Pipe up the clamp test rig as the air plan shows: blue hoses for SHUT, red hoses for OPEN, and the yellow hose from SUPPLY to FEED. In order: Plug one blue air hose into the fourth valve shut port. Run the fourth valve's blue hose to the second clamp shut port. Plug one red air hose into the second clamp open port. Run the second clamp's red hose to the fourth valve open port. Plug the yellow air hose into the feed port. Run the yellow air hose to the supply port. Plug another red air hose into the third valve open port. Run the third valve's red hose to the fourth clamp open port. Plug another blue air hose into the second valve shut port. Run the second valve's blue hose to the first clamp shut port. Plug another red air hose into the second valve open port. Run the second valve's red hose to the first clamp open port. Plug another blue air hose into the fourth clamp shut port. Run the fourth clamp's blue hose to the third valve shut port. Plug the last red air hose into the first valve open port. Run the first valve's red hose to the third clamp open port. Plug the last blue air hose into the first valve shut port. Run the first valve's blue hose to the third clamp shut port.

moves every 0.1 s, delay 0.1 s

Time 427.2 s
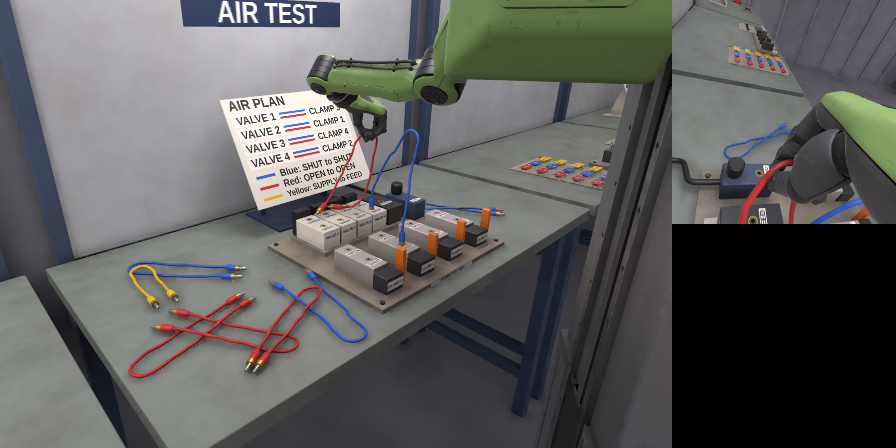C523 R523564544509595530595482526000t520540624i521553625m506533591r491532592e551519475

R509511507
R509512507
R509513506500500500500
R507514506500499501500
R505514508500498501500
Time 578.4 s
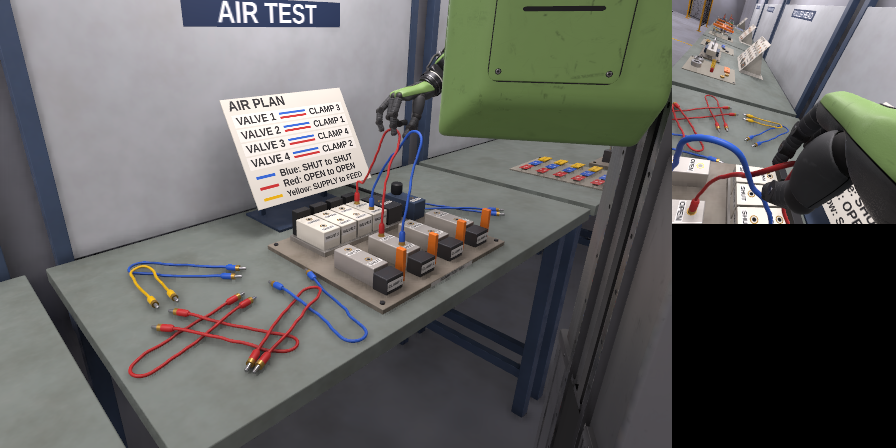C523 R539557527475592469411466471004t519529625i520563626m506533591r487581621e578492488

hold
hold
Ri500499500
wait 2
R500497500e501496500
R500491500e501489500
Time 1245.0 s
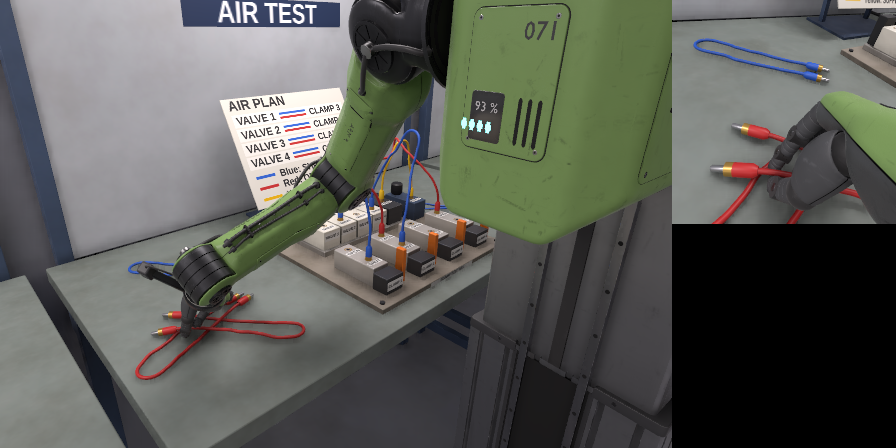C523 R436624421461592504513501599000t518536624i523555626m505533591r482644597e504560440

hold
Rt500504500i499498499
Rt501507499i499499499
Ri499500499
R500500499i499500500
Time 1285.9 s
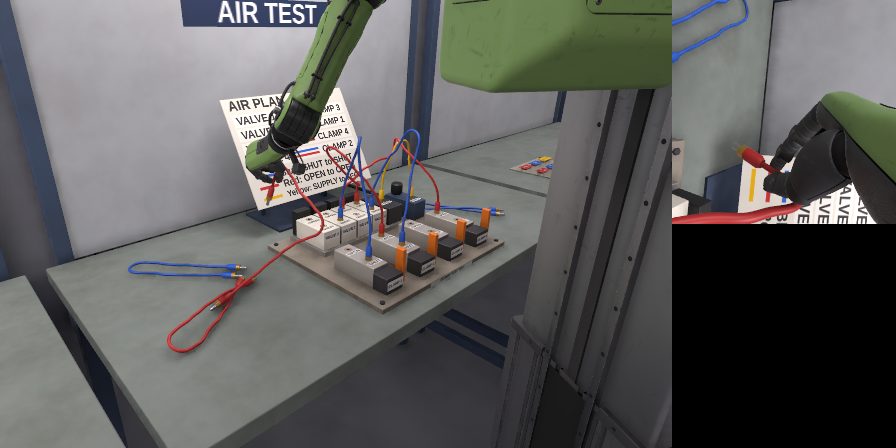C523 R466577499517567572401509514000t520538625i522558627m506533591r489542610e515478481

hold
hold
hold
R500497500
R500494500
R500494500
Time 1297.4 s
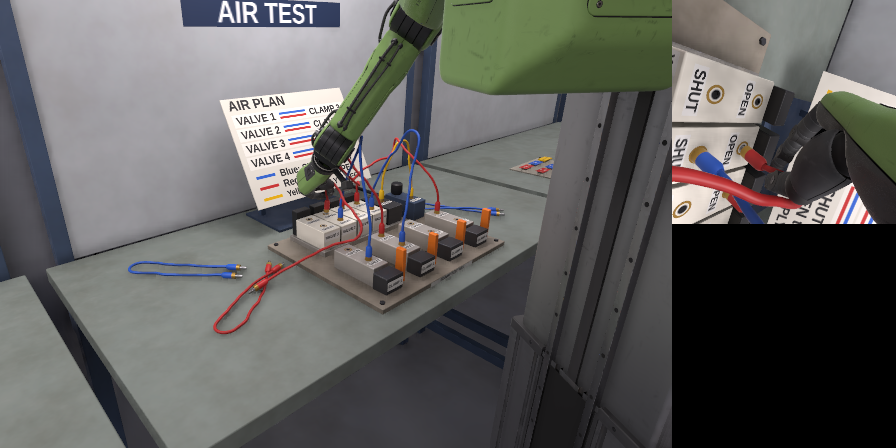C523 R495594522536555576409538516000t520540624i521557626m506533591r489542610e539495480

R500501500500504503500i499491496
R500501500500504503500
R499501500500505504500i499491496
R499501500501506504500
R499501500501505503500i500491496
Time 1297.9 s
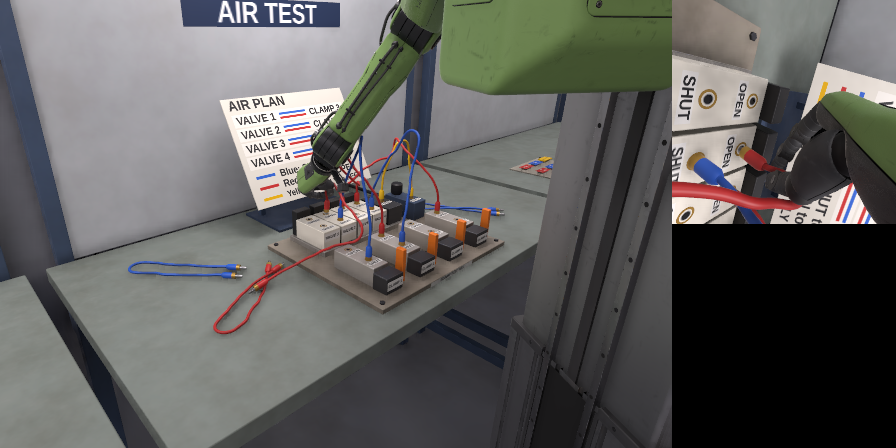C523 R495594522539556573408532524000t520540624i521557625m506533591r489542610e540497479

R500501500501505504500
R499501500501505504500
R499501500501505504500
R499501500501505504500
R499501500501506504500
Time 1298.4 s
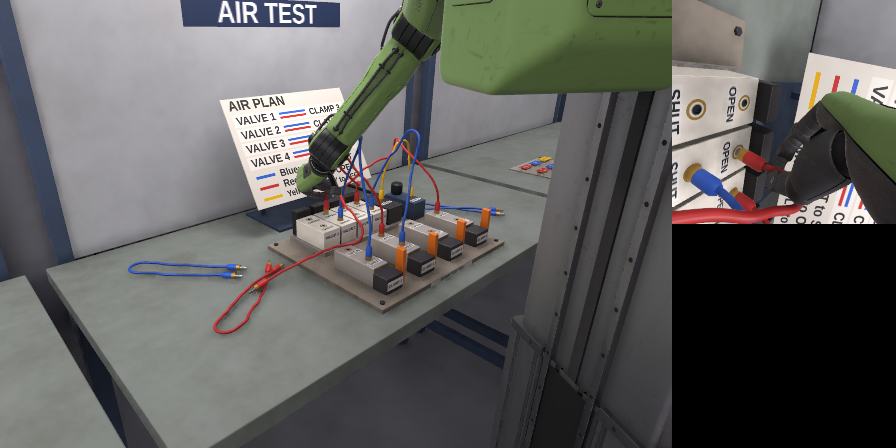C523 R495594522542558570409526534000t520540624i521556625m506533590r489542610e541500478

R499501500501506503500
R500501500501505503500
R500501500501505503500
R500501501501506503500
R499501501501506503500
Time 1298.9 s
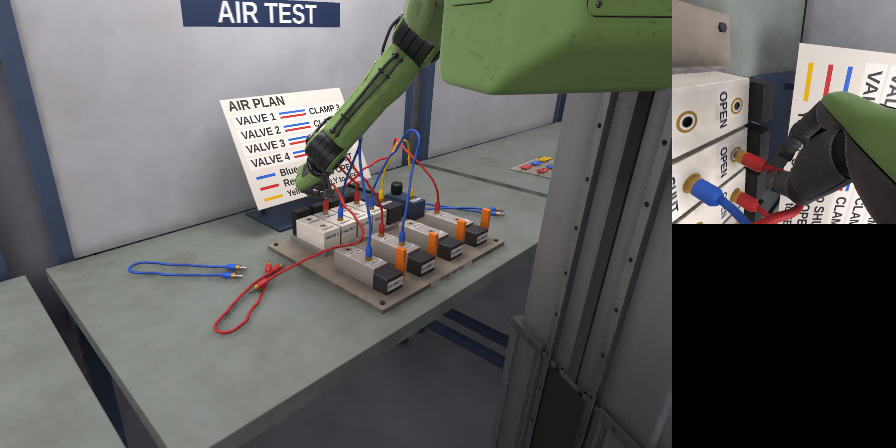C523 R495594522546559567412520543000t520540624i521556625m506533590r489542610e541503477

R499501500501505503500
R499501500501505503500
R499500501502506503500
R500500501502506502500
R500500501502506502500
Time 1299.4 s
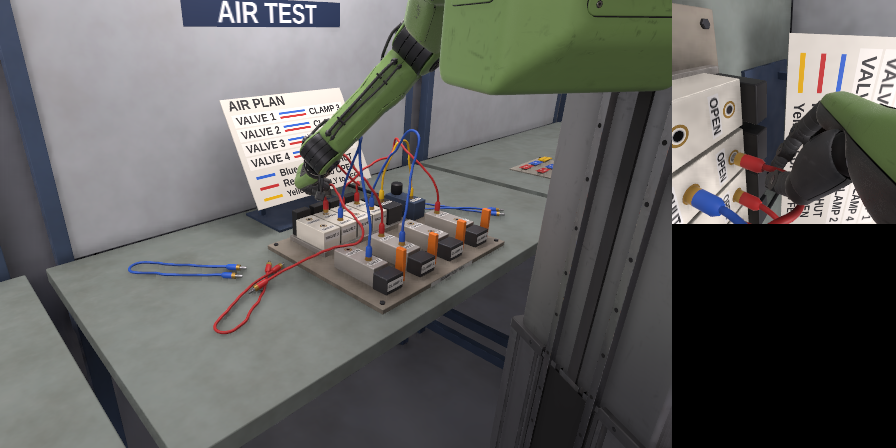C523 R495594522550560563416514553000t520540624i521556625m506533590r489542610e541506476

R499500501502506503500
R500500501502506503500
R500500501502505502500
R500500501502505502500
R499501501501505502500
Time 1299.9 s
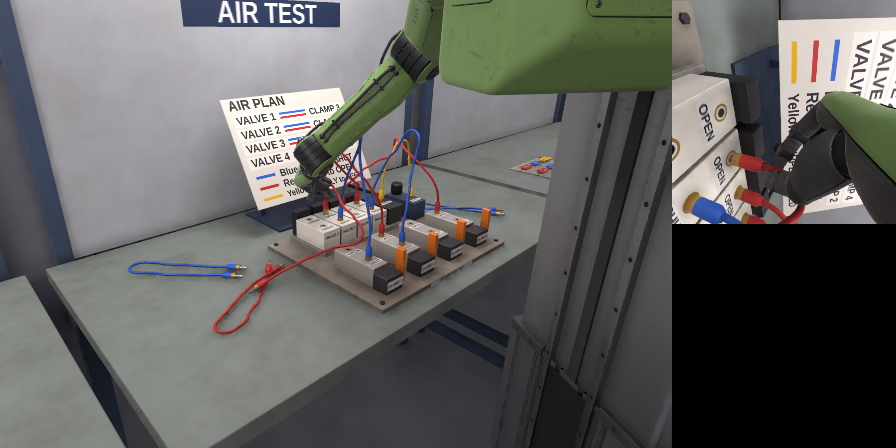C523 R495594523554560559422509562000t520540624i521556625m506533591r489542610e540509474

R499501500501504501500
R499501500501504501500
R499502500501504501500
R500502500500503501500
R500502500
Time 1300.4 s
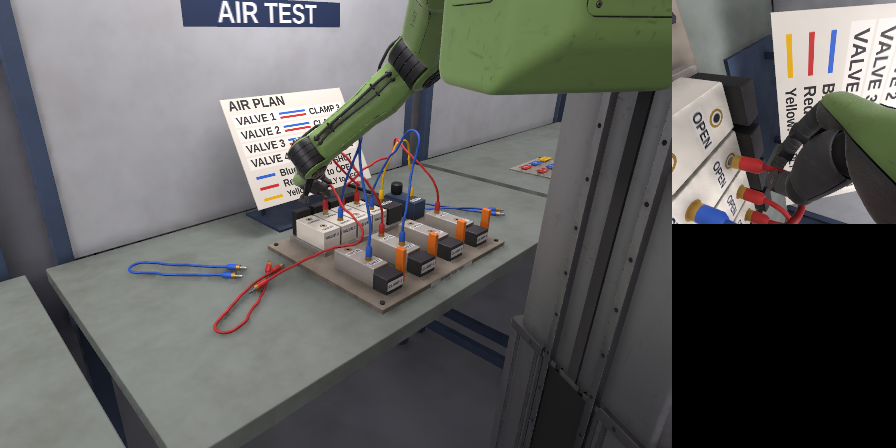C523 R495594523557560556428506569000t520540624i521556625m506533591r489542610e539513472

hold
hold
Rt499492501i499507501
hold
Ri500507501
hold
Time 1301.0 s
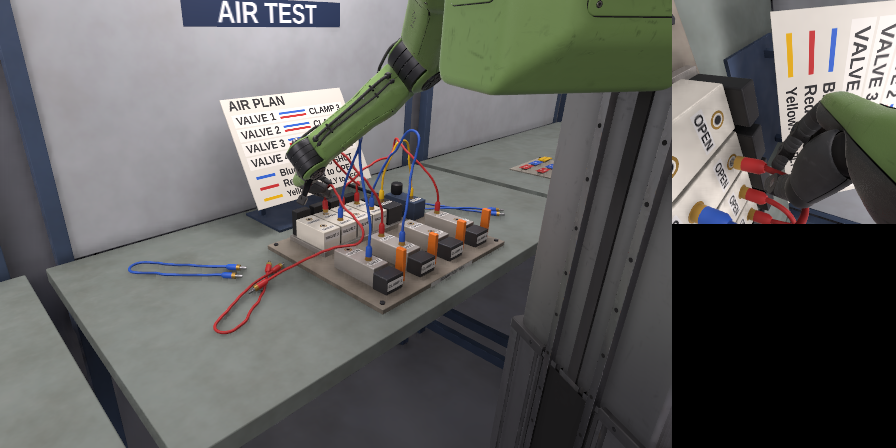C523 R495595522558561555428505569000t519535625i521560625m506533591r489542610e539513472

hold
hold
hold
hold
hold
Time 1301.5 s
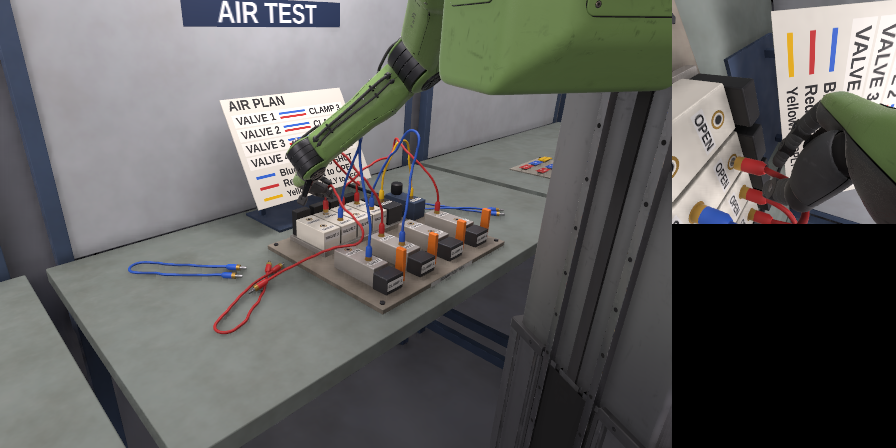C523 R495595522558561555428505569001t519532625i521563625m506533591r489542610e539513472

hold
hold
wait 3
R499500499
R498500498
hold
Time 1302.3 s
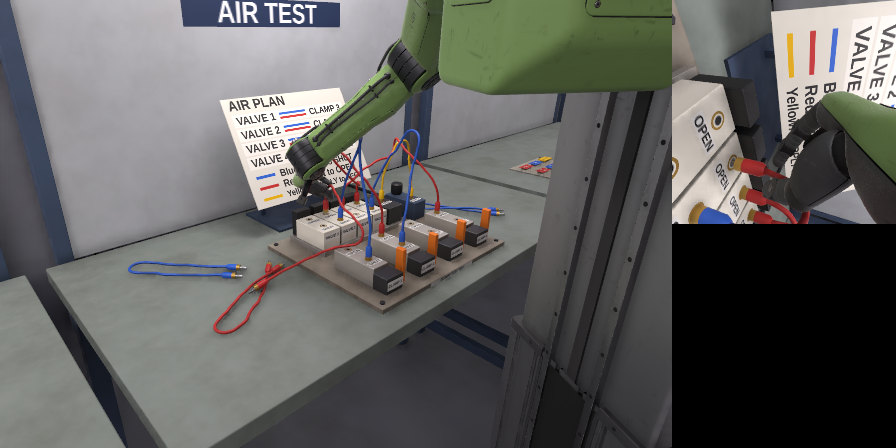C523 R494595522558561555428506569001t519532625i521563625m506533591r489542610e539513472

hold
hold
Rt502514497i500488497
hold
Ri499488497
Ri499491497
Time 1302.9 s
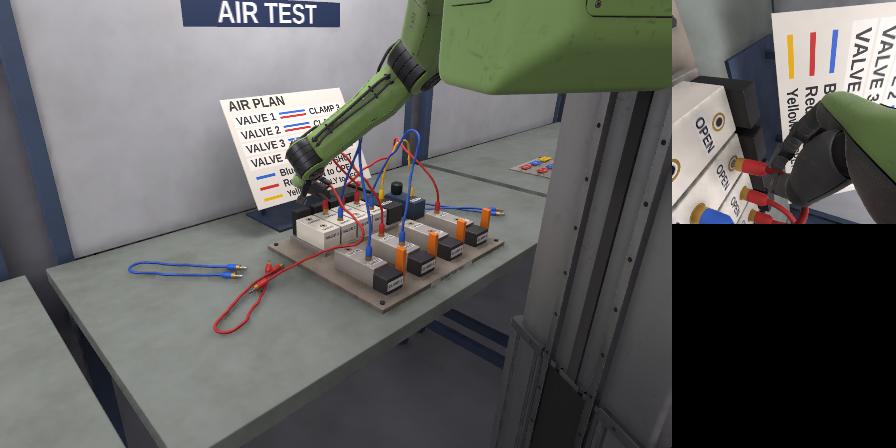C523 R494595522558561555428506569000t520538624i521557624m506534592r489542610e539513472

hold
hold
hold
hold
hold
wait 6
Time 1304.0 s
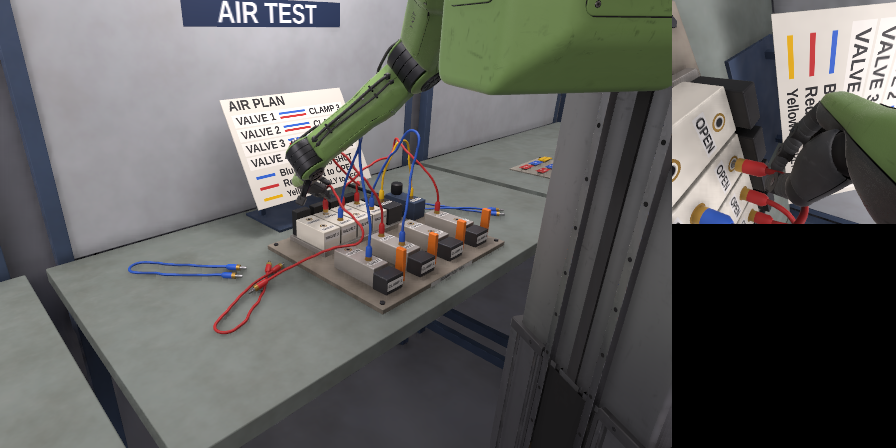C523 R494595522558561555428506569000t519538624i521556624m506533591r489542610e539513472

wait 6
R500501500
R500503500e500504500
R500506500e500507500
R500508500
hold
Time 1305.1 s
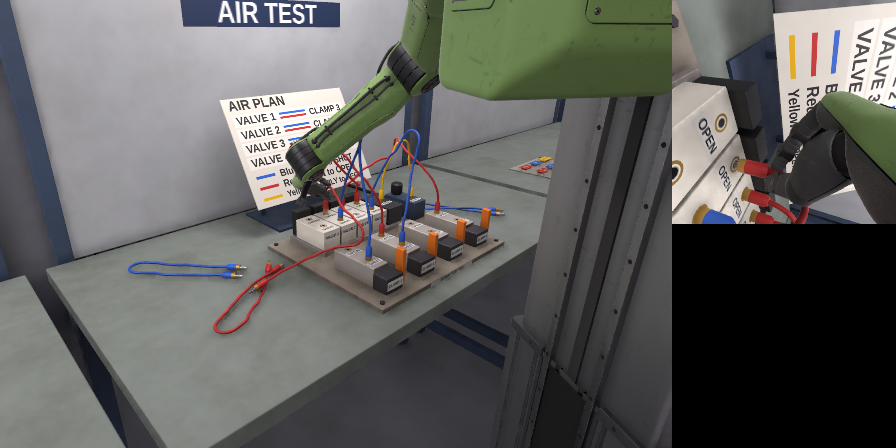C523 R494596522558560555428505570000t519538624i521556624m506533591r489542610e539515472

Ri500488496
Ri499486494
Ri499485493
Ri499485493
Ri500486493
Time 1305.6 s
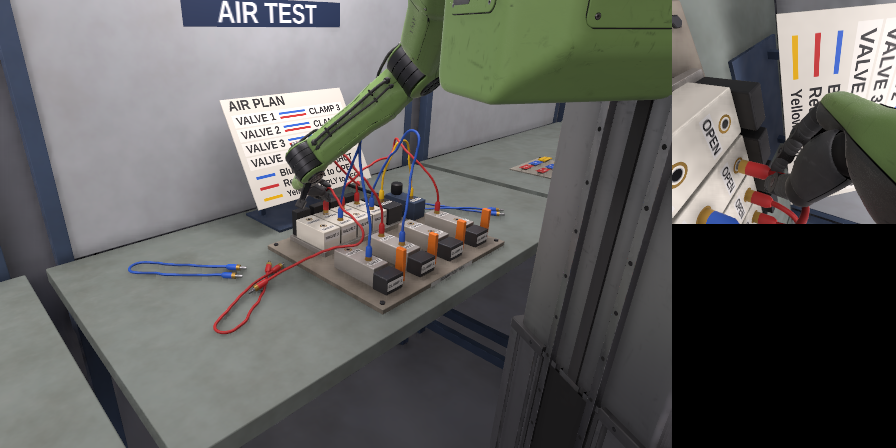C523 R494596522558561555428506570000t519538624i520554624m506533590r489542610e539515472

R501503501i499485493
R501504502
R501504503500501500500
R500504502i501489495
R500504501500501501500i502492497
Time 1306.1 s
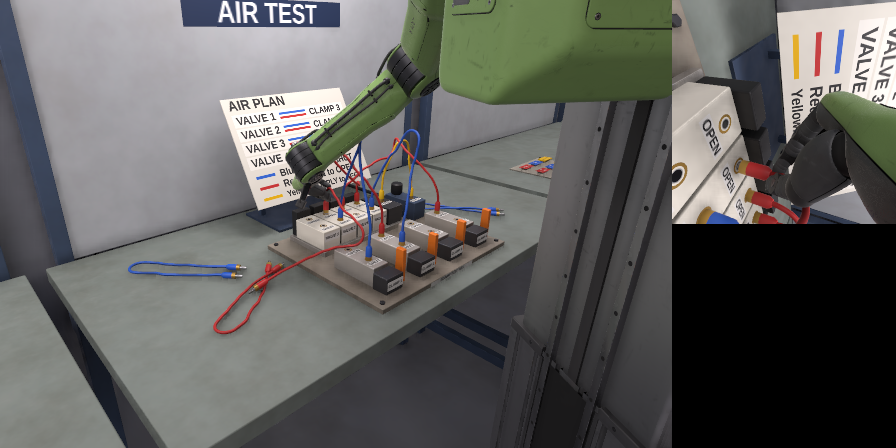C523 R494597522558561554429506570000t518537624i518554624m505533590r489542610e538516472

Ri502493497
R502504501500500500500t502510497
Rt502514496i500490496
Rt502511497i500486494e501502501
R501505501t501509497i499485493
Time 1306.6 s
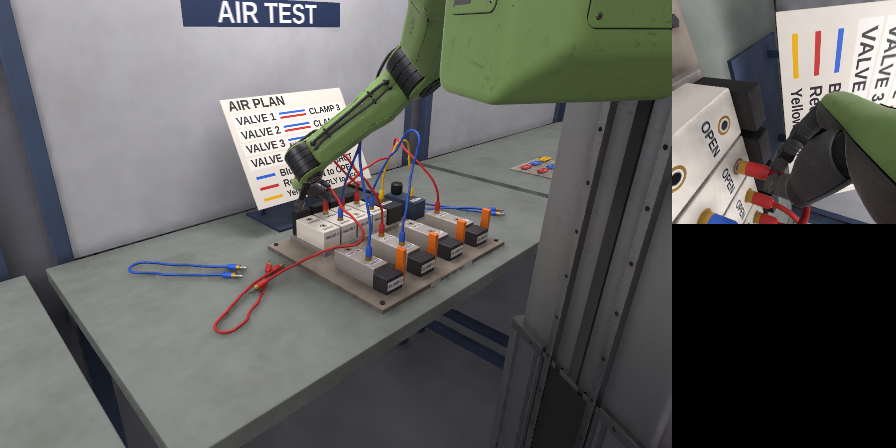C523 R494597522558561554429505570000t519538624i520554624m505533590r489542610e538516471

R501506501i499491496e501504500
Ri499493497
Ri501494497
hold
Ri501494498
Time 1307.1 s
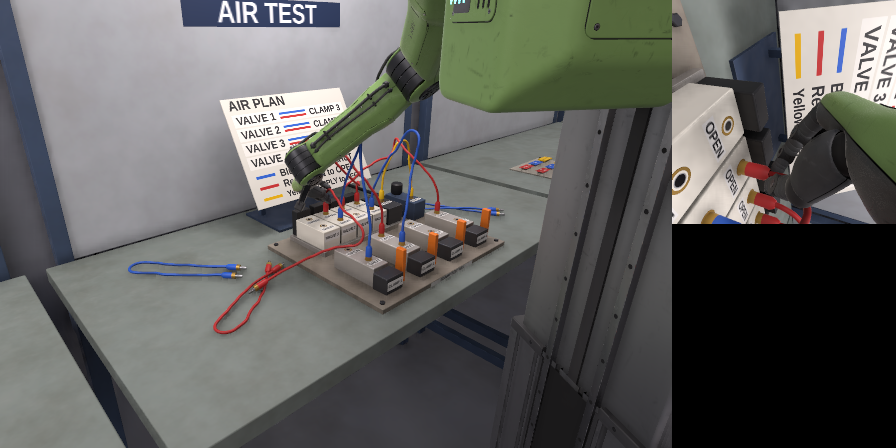C523 R494598523558560554429505571000t519536625i520554623m506533590r489542610e538517472

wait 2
R500505500i499489495
R500507500i499487494e501505500
R501508500t501511497i499486494
Rt502520493i499486493
Rt503522493i499486493
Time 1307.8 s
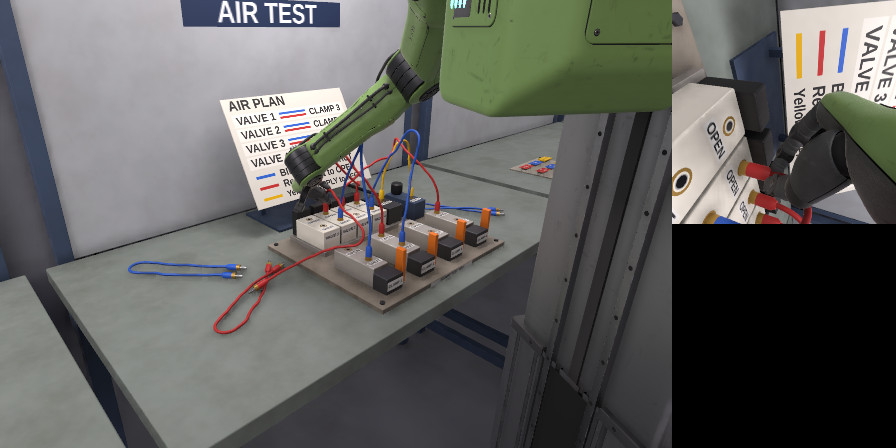C523 R494598523559560555429505571000t520536625i521553623m506533590r489542610e538518472

Ri499485492
Rt504521493
Rt504521493i495486493
Rt510519493i493487493
hold
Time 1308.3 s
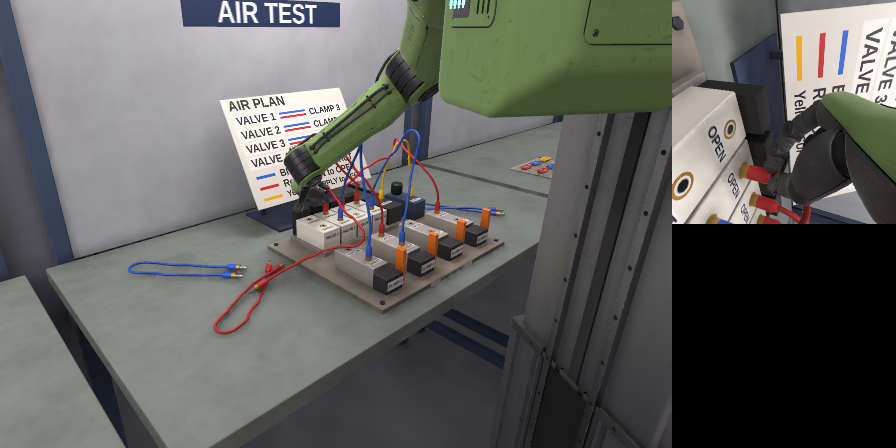C523 R493598522558560554429505570000t516538625i527551623m505533590r489542610e538518472

hold
R504505502
R504506501
R504508501e502504499
R504509501
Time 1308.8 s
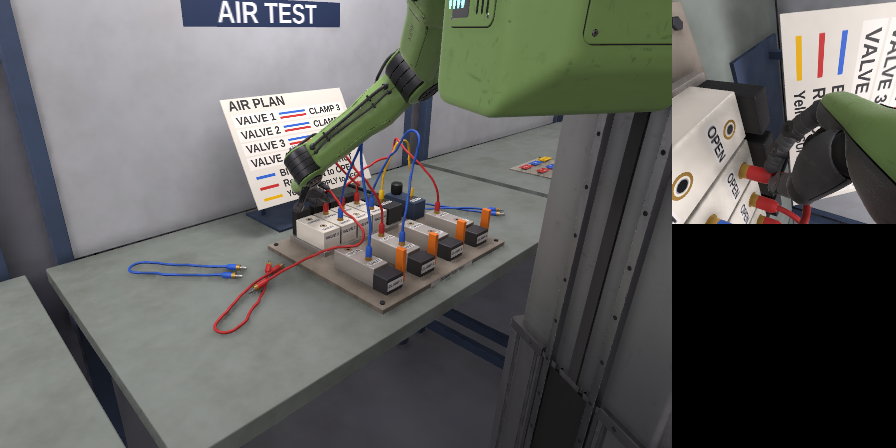C523 R493598522558561554429504570000t516539625i527551623m505533590r489542610e538518472

hold
Rt513518493i495492497
Rt515518493
R504507501t518518493i495492498
R504507502t519518493
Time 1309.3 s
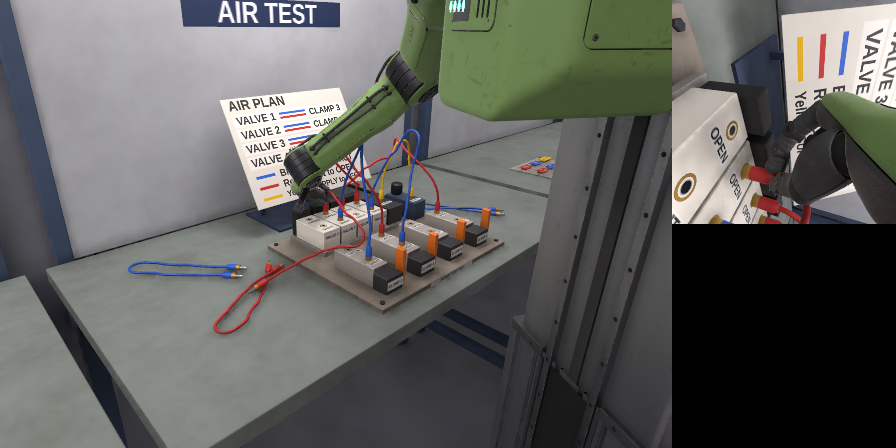C523 R493599522558561555429504570000t515539625i526551623m505533590r489542610e538519472

Rt515493500i501507501
Rt515486499i499508501
R504507503t516489497i499508500
Rt503488498i499508500
Rt493498500i501508499
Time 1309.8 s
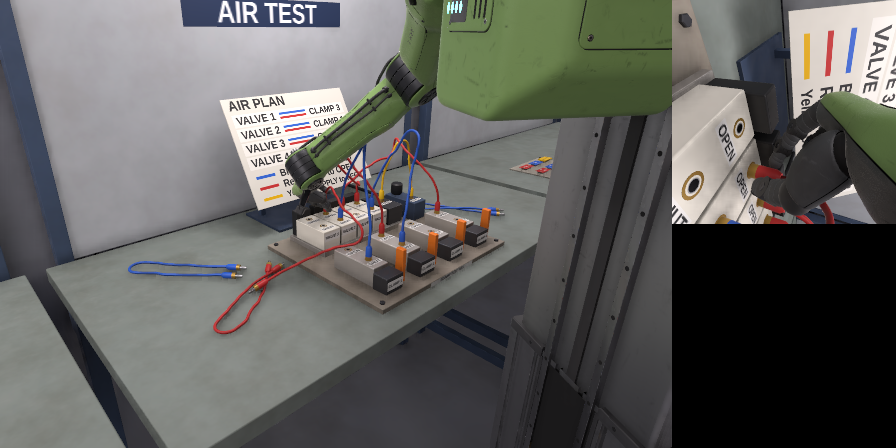C523 R494601523558561554429506570003t530528623i524557623m506533591r489542610e538519472

Rt490502502i504508500
Rt491505502i507510501
Ri508513503
Ri508510502
Ri507508503
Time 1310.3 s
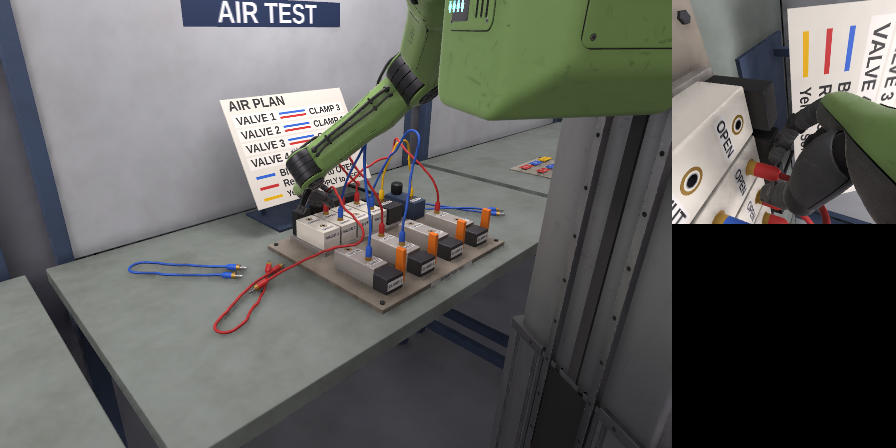C523 R495600523559561554429505571004t520529625i527562622m506534592r489542610e539519472

Ri505507503
Ri502506503
Ri500508503
Ri499511503
Ri499514503
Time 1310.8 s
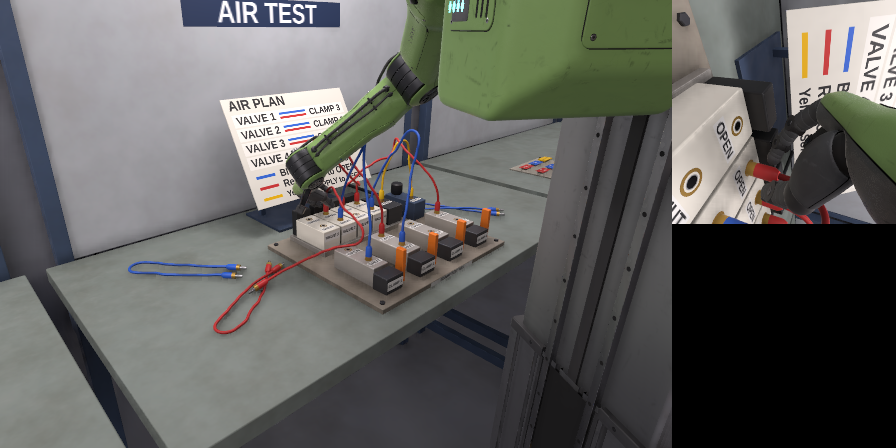C523 R494600522558561554429505571003t519529625i527561624m506533591r489542610e539519472

Ri499516502
Ri501514502
R499500503i504512501
R499495503i508511501e499495500
R498490503i508511501e499490500
R498487502i509511501e499488500
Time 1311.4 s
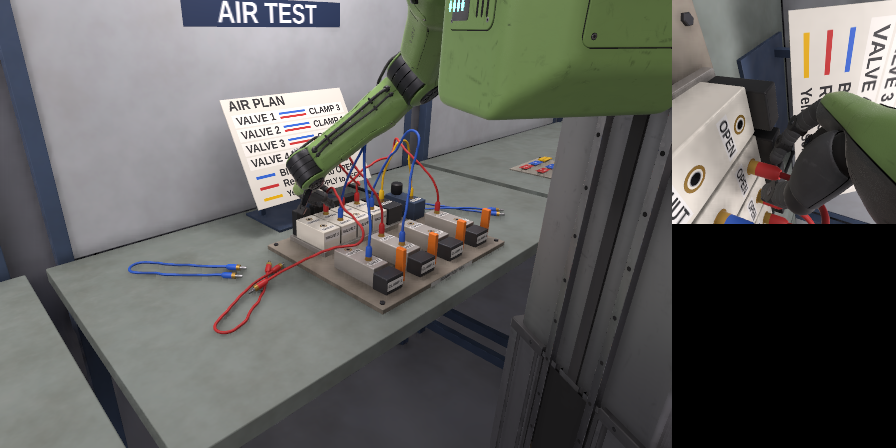C523 R495600522558561554429506570005t519529625i527564624m506533592r489542611e539519472

R499492501i506506501
Ri494496501
Ri492491500
Rt500501500i492491500
Ri494495500
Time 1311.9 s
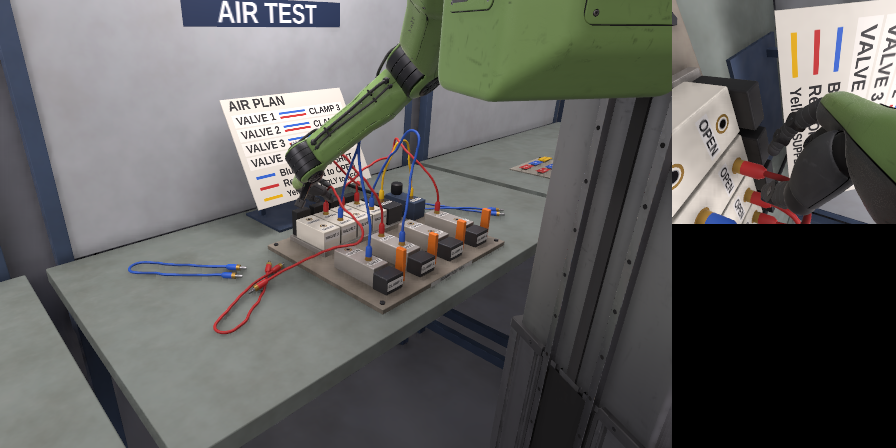C523 R494596523558561554429505570008t519529625i529570626m506533591r489542610e538515472

hold
R501499499i496500500
R503498499
R503498499
R503499499500500500500
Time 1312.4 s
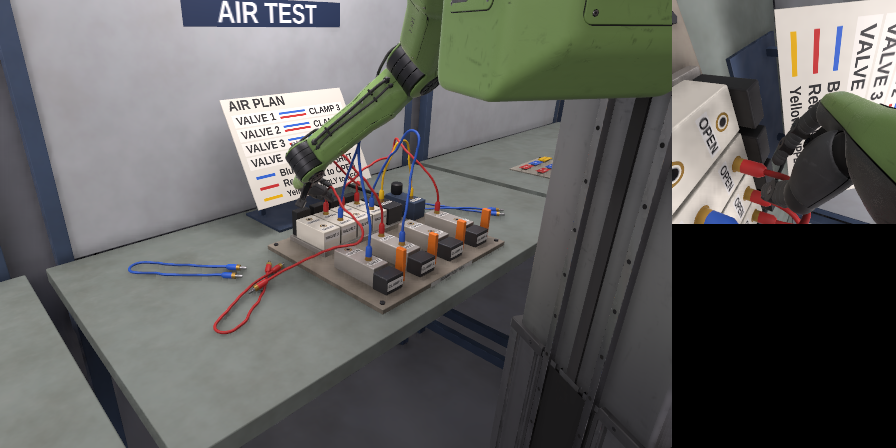C523 R495596523558561554429505570004t519530625i522565626m506533591r489542610e539515472

hold
hold
hold
Rt501515498i500492500
Rt502519496i500486496
Rt501516496i499485495
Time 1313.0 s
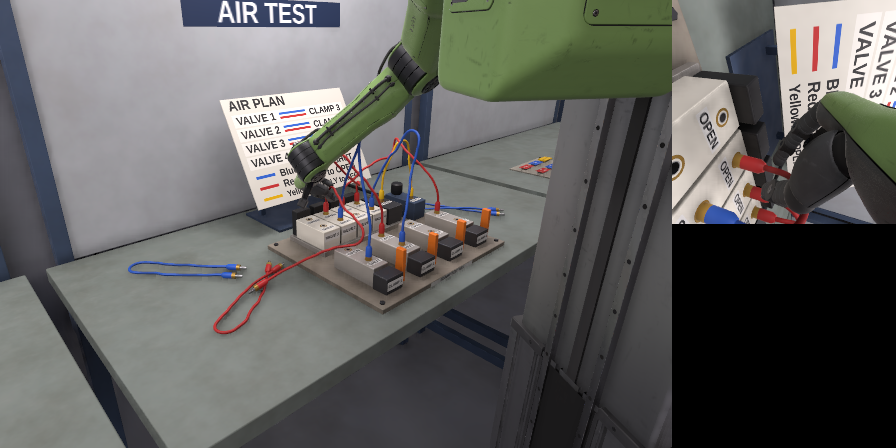C523 R495596523558560554429505570001t520532625i521564626m506533591r489542610e539514472

Ri499488495
R500499500i499487495
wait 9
Rt499491501i499506500
hold
hold
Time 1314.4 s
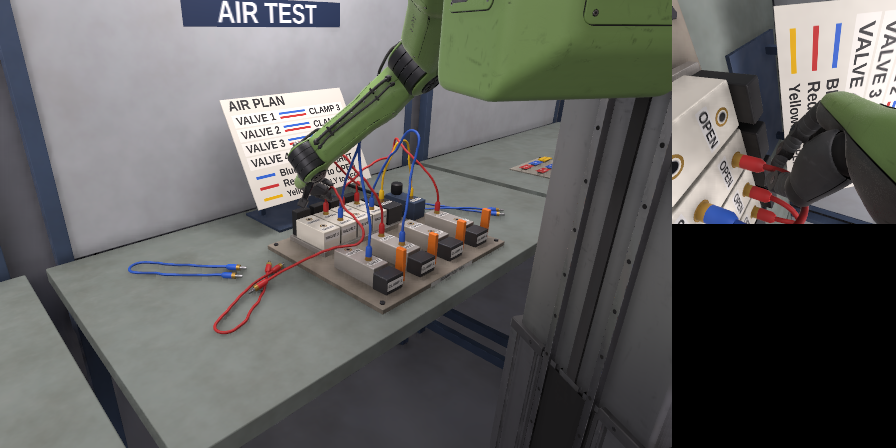C523 R496596523558560555429505570000t520538624i521559624m506533591r489542610e539514472

Ri500503501
hold
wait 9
R499500499
R497501499
R497501499
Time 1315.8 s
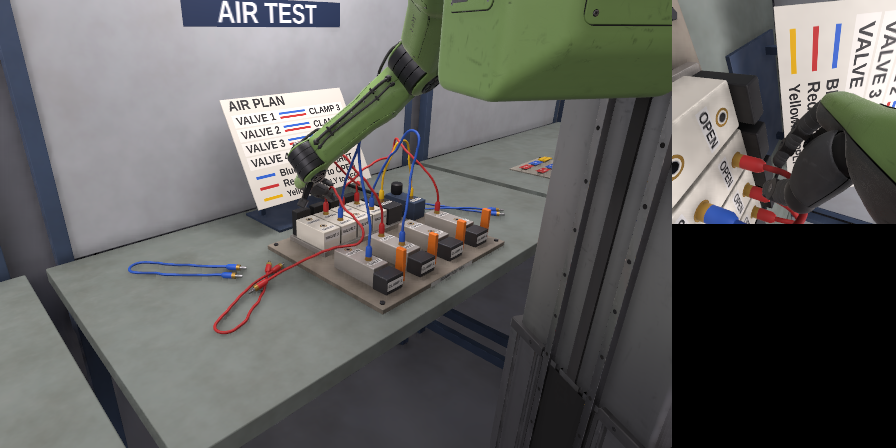C523 R495596522558560554429505570001t519532624i521564626m506533591r489542610e539514472

R498501499
hold
R499500500500500500500
hold
hold
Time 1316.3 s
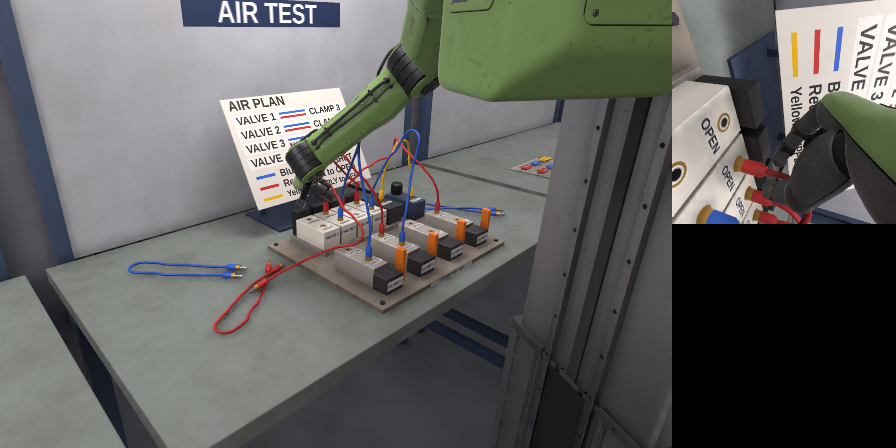C523 R494596522558561554429505571001t519532624i521564626m506533591r489542610e539515472

Rt500509500i500493500
Rt502516497i500486496
Ri499485495
Ri499488495
hold
hold
